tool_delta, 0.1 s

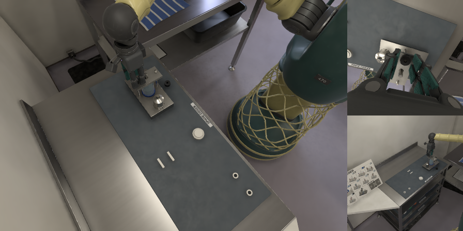R -126 589 423, 0 100 0, -58 0 82, 33. Camera 755, 1 90 43, 100 -2 0

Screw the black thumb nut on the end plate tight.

R500500508500500500500
